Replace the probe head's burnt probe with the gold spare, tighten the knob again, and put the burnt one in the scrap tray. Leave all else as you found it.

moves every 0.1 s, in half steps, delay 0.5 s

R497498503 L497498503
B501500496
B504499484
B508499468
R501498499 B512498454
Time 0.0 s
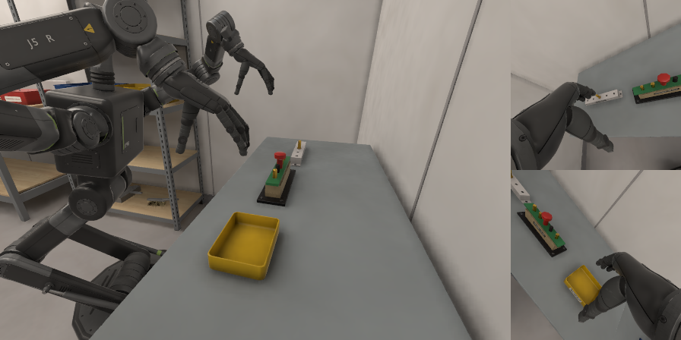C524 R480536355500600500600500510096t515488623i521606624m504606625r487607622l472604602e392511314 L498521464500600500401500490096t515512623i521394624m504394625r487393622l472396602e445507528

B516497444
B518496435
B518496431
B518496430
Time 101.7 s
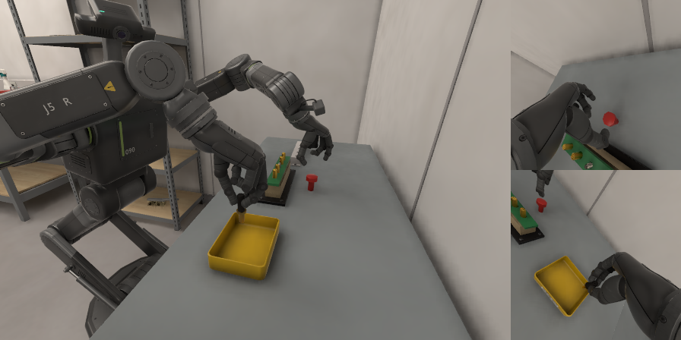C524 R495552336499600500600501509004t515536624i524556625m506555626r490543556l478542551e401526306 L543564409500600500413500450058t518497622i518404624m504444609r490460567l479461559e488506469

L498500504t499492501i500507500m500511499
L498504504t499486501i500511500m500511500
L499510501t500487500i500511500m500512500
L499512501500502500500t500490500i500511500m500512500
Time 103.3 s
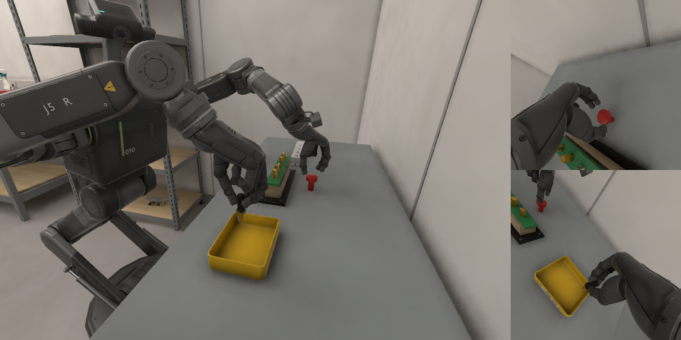C524 R495552336499600500600501509004t514536624i523556625m506555626r490543556l478542551e401526306 L543571409500600500412500452042t515483624i524425626m506425625r490460567l479461559e489509469

hold
L497502503
hold
Lt500494500i500504500m500505500
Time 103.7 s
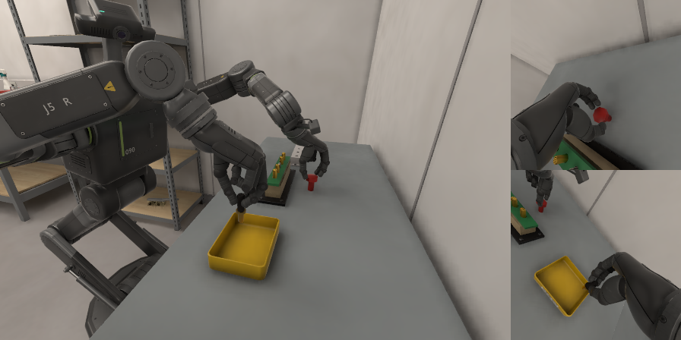C524 R495552336499600500600501509004t514536624i523556625m506555626r490543556l478542551e401526306 L543575409500600500412500452036t515479624i524427625m506427625r490460566l479461559e490511470

hold
Lt500494500m500505500
Lt500499500i500504501m500505500
Lt500497499i500501500m500502499
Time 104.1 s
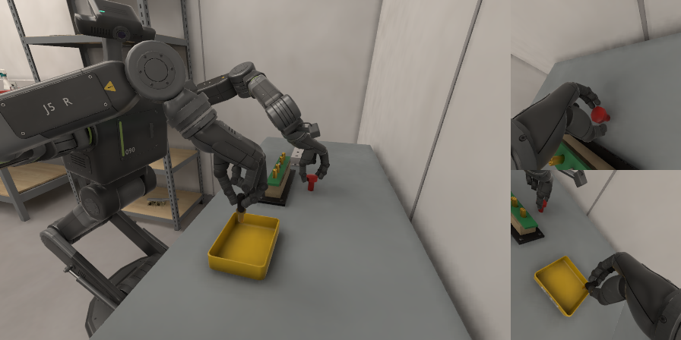C524 R495552336499600500600501509004t514536624i523556625m506555626r490543556l478542551e401526306 L543577409501600500412500452040t515481624i524426625m506425625r490460566l479461560e490512470

Lt501488497i499504499m500505498r500500498l500500498
Lt502479495i499507498m500508497r500500497l501500497
Lt502478494i499509498m500510497
Li499510497m500511496r500500497l501499497
Li499511497m499512496r500500497
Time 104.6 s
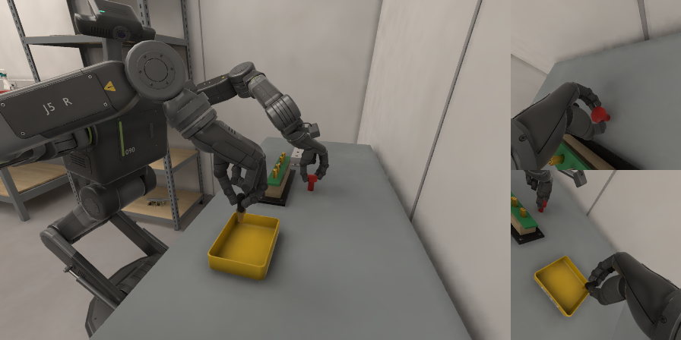C524 R495552336499600500600501509004t514536624i523556625m506555626r490543556l478542551e401526306 L543577409501600500412500452032t515477625i524430626m506431626r490460566l479461560e490512470

Ll500500498
Li499510498r500500497l500500498
hold
L500496503t501479494r500499497l500499498
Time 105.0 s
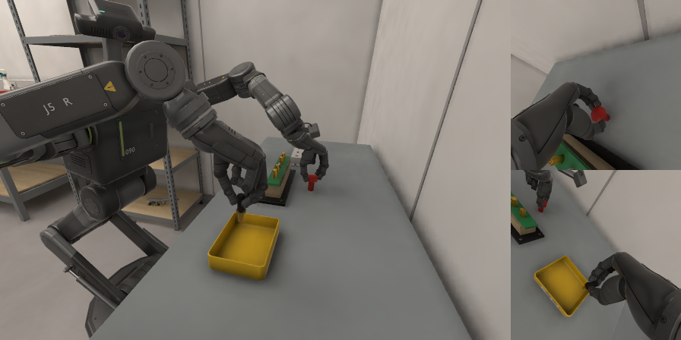C524 R495552336499600500600501509004t514536624i523556625m506555626r490543556l478542551e401526306 L543577409500600500412500452029t516474624i524430625m506430625r490460564l479461557e490512470

L500488503e496492496
L499476501500498500500
L499456501500488500500r500499498l500499498
L497442503499478501500
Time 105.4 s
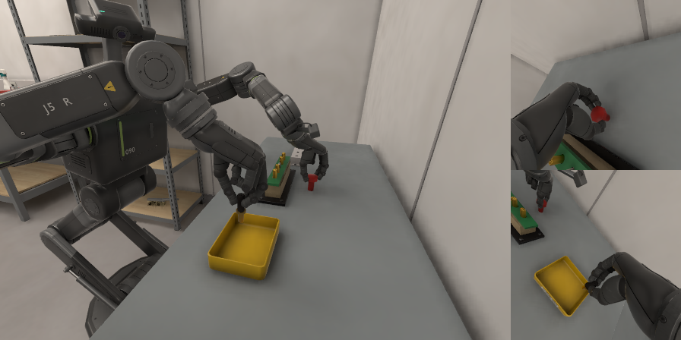C524 R495552336499600500600501509004t514536624i523556625m506555626r490543556l478542551e401526306 L543577409500600500412500452028t516474624i524431625m506431625r490460560l479460554e490512470

L499424501499470501500
L497416503500464500500r499499499
L494418503500462500500
L489428505500462500500e477486450
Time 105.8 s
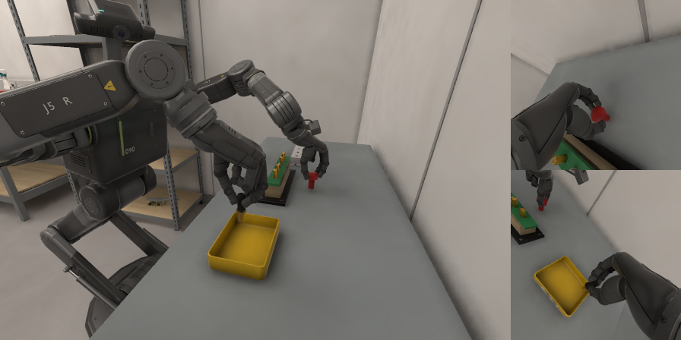C524 R495552336499600500600501509004t514536624i523556625m506555626r490543556l478542551e401526306 L543574409500600500413500451028t515474624i524431625m506431625r490459558l478459552e490510469

L481448509500462500500e480490458
L474468511501462499500e484496466
L467484512500460500500e491502473
L463492513500460500500
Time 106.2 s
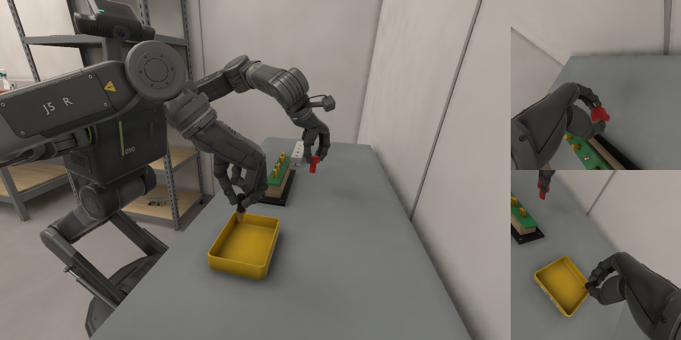C524 R495552336499600500600501509004t514536624i523556625m506555626r490543556l478542551e401526306 L543559409500600500425500433028t515474624i524431625m506431625r490458556l478458551e487507464

L461496515500462500500
L461498515501462501500e492500488
L460500513501462501500e484486480
L460498513500460500500e478476480
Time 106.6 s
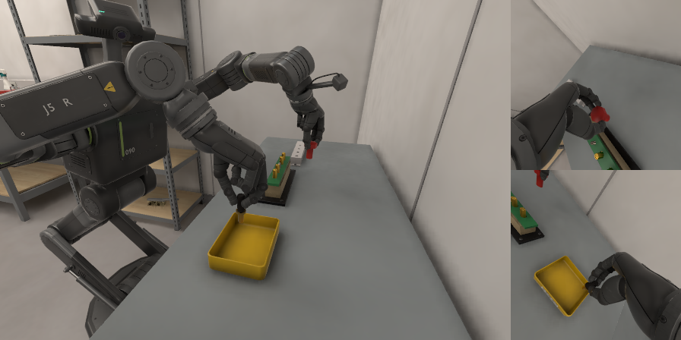C524 R495552336499600500600501509004t514536624i523556625m506555626r490543556l478542551e401527306 L539550410500600500445500416028t515474624i524431625m506431625r490458556l478458551e483504457

L460496513500460500500e474474481
L461496515499460501500e476478481
L463498513499462501500e478480482
L466498513500462500500e479482484
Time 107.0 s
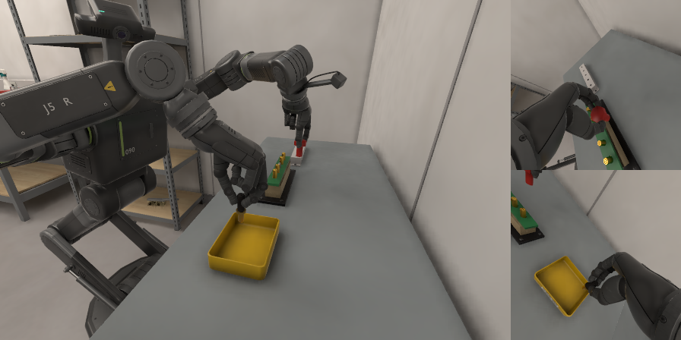C524 R495552336499600500600501509004t514536624i523556625m506555626r490543556l478542551e401526306 L532550412500600500470500405028t515474624i524431625m506431625r490458556l478458551e482504455

L470504512500462500500e483490483
L476512509500462500500e489502480
L484520507499464501500e500514483
L493520507499468501500e507518490
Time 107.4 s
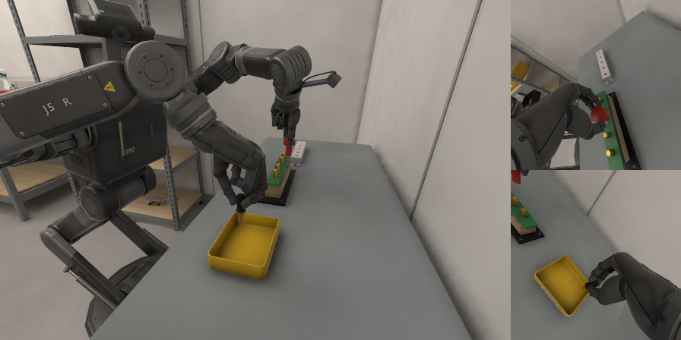C524 R495553336499600500600501509004t514536624i523556625m506555626r490543556l478542551e401526306 L524550414500600500497500400028t515474624i524431625m506431625r490458556l478458551e477499452

L496514507500480500500
L497506506
Lt500479494i498510497m501511496r500499500
hold
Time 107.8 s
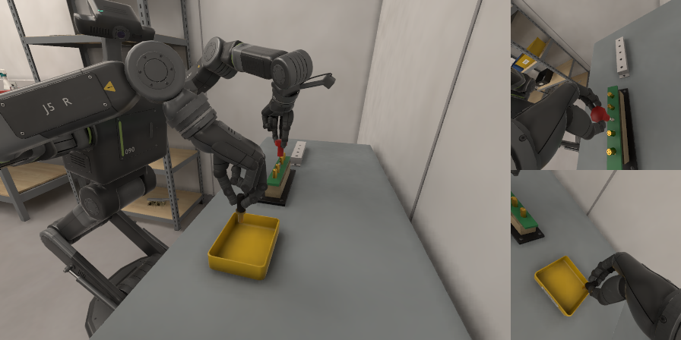C524 R495553336499600500600501509004t514536624i523556625m506555626r490543556l478542551e401526306 L519552416501600500522500403028t515474624i524431625m506431625r490458556l478458551e473496450

hold
L501502501
L503508500
L503512500
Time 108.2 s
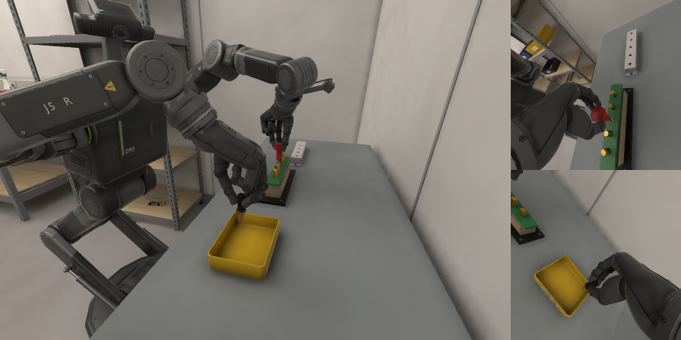C524 R495552336499600500600501509004t514536624i523556625m506555626r490543556l478542551e401526306 L519555416501600500534500406028t515474624i524431625m506431625r490458556l478458551e474497449

L501510501
L500508503e511514503
L498506504e511512506
Rt502510497m500494497 L498504504t503479494
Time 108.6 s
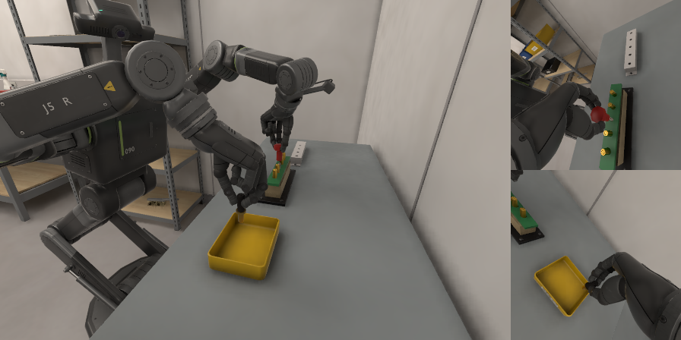C524 R495552336499600500600501509004t514536624i523556625m506555626r490543556l478542551e401526306 L519555416501600500534500406028t514475624i523431625m507431625r490457556l478458551e474498449

hold
hold
hold
hold
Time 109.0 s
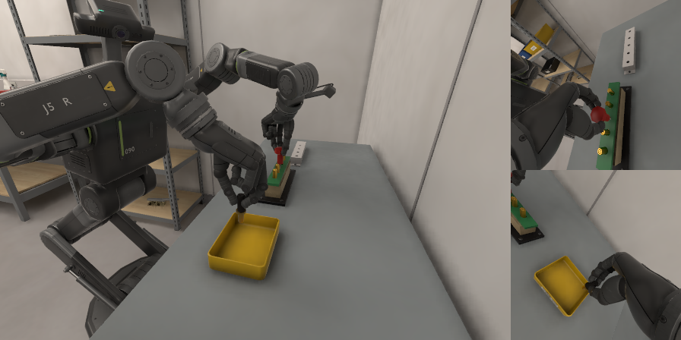C524 R495552336499600500600501509004t514536624i523556625m506555626r490543556l478542551e401526306 L519557416501600500534500406028t514475624i523431625m507431625r490457556l478458551e476500448

hold
L497500503499498501500t504466487i498516495m499517494l500500501
L497504503499496501500t507452474i497525491m498525489
L497508503499494501500t507451473m498525488
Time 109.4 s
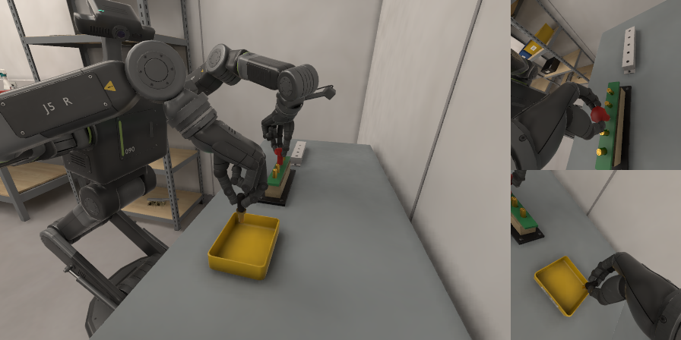C524 R495552336499600500600501509004t515536624i524556625m506555625r490543556l478542551e401526306 L519558416501600500534500406029t515475624i523431625m507431625r490457556l478458551e476500449

L497508503500502500500t507451473i497526490m499526488l501500500
L497504506500538500500i497527490e508492523
L497500506500580500500e513478551
L498496504499604499500
L498496504499610499500
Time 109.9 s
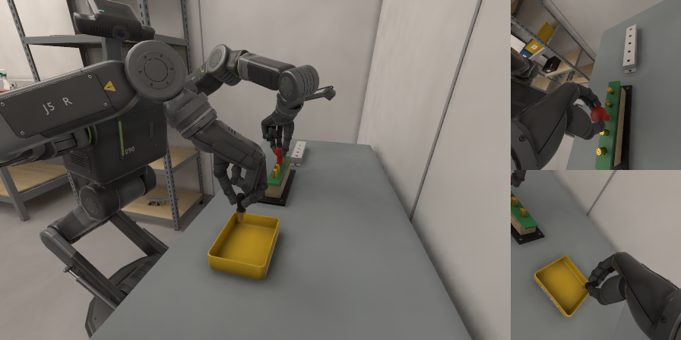C524 R495552336499600500600501509004t515536624i524556625m506555625r490543556l478542551e401526306 L519559416500600499535500406027t515473624i523431625m505431625r490457556l478458551e477501449

L498498504500610500500e504466571
L500498503500610500500e513480584
L500498503499610499500e526500597
L500498503499610499500
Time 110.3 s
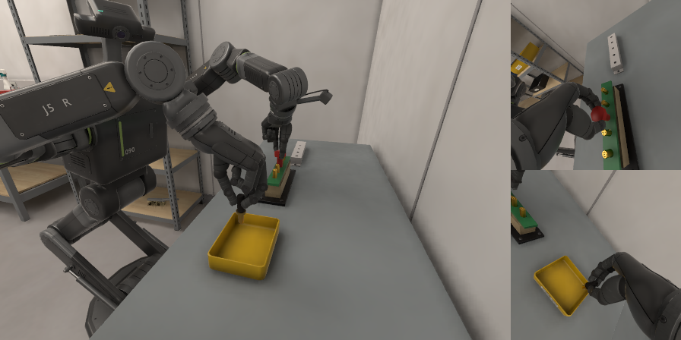C524 R495553335499600500600501509004t515536624i524556625m506555625r490543556l478542551e401526306 L519560416499600500502500400027t516473624i524431625m507431625r490457556l478458551e478499454

L500498503499610499500
L501498501499608499500
Rt500510497m500495498 L501498501499610499500
L501498501500610500500e509534602
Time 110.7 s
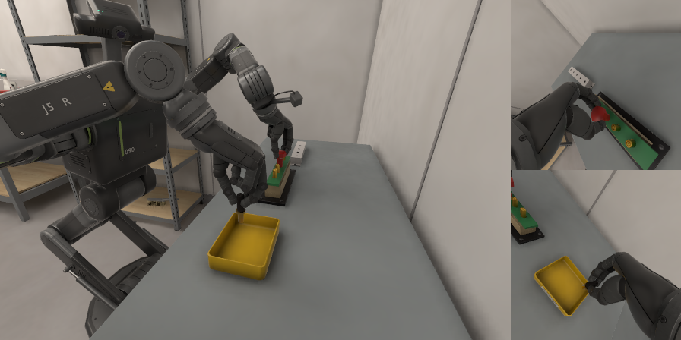C524 R495552336500600500600501509004t515536624i524556625m506555625r490543556l478542551e401526306 L519560416499600500433499426027t516474624i524432625m507431625r490457556l478458551e479492468

L501498501500610500500
L500498500499610499500
L500498500497604500500e511556564
L500498500497596500500
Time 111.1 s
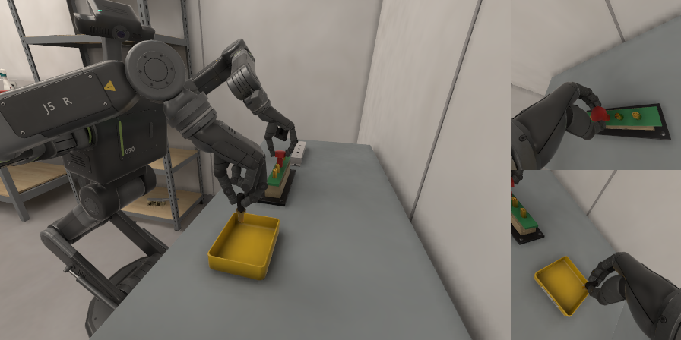C524 R495552336499600500600501509004t515536624i524556625m506555625r490543556l478542551e401526306 L519560416500600499400499492027t515474624i524432625m507431625r490457556l478458551e483493489

L500498500497594500500e522574526
L499498499497594500500e532602508
L500498500499598501500e537608481
L500498500499600501500
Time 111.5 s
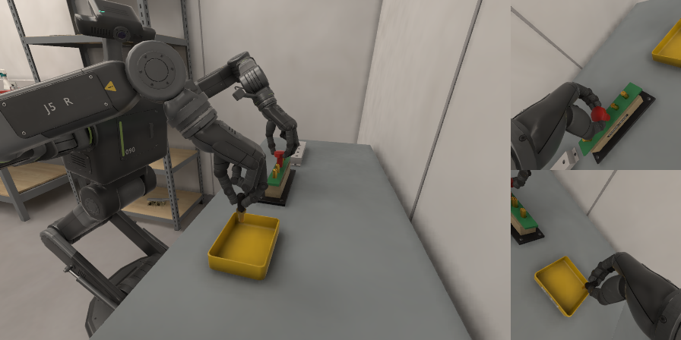C524 R495552336499600500600501509005t515536624i524556625m506555626r490543556l478542551e401527306 L519560416500600500422500562027t515474624i524432625m507432625r490457556l478458551e485502508

L499498499499606501500
L499498499499608501500
L499498499499598501500t503465485i498518494m498517493
L496498498499560501500t500491498i499504499m499504499e511504439
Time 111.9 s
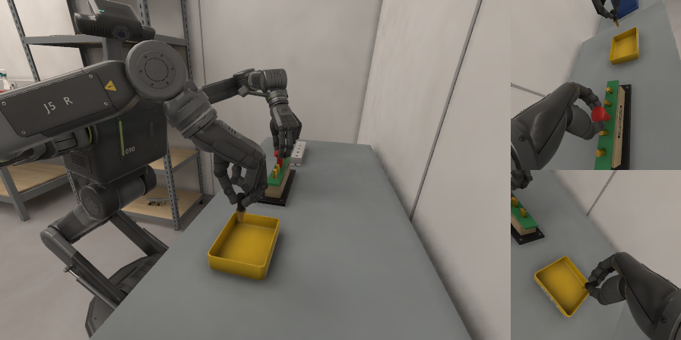C524 R495552336499600500600501509005t515536624i524556625m506555626r490543556l478542551e401526306 L519560416500600500475500597027t516474624i524432625m507432625r490457556l478458551e489516514

Lt500501500i500499500m500499500
L497498500501502501500t499501500i499499500m501498500
Lt499501500i500498500m501498500
Lt499501500i500498500m501498500
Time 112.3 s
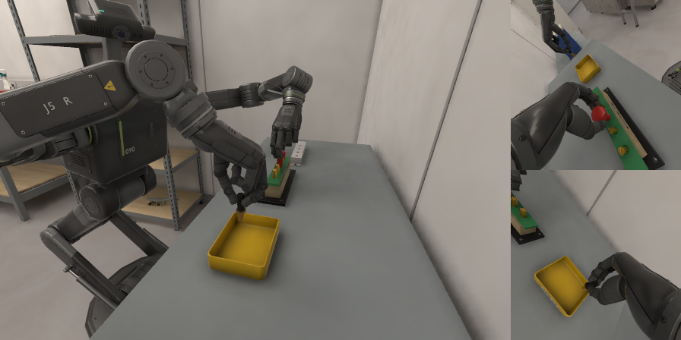C524 R495552336499600500600501509005t515536624i524556625m506555626r490543556l478542551e401526306 L519560416501600499544500590027t517474624i524431625m508432625r490457556l478458551e495529504

Lt498507499i500493500m500494500r500501502l500501501
Lt498507499r500500504l500500503
Lt498505500i500497500m499498500r500501504l500501504
L497498503t499500500i500501500
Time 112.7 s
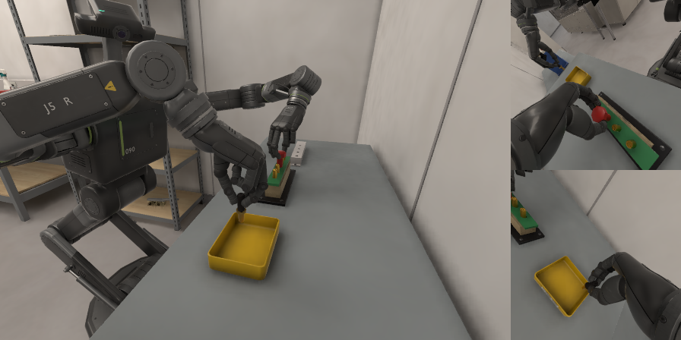C524 R495552336499600500600501509005t515536624i524556625m506555626r490543556l478542551e401526306 L519560416500600499558501581032t518477625i524429625m507430626r490457556l478458551e496529497

L496498504i500503500r500503504l501503504
Lt500498500i500502500m499500500r500502504l501502503
Lr500501504l501501503
L499498501
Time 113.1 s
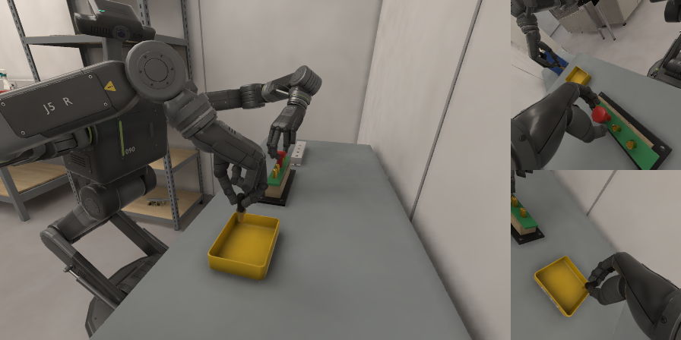C524 R495552336499600500600501509005t515536624i524556625m506555626r490543556l478542551e401526306 L519560416500600499558501581044t516483624i524423625m508424626r490457559l478459553e496529497

Lr500500502l500500501
L499498501500498500500l500500501
L499498501500468500500
L499498501500426500500
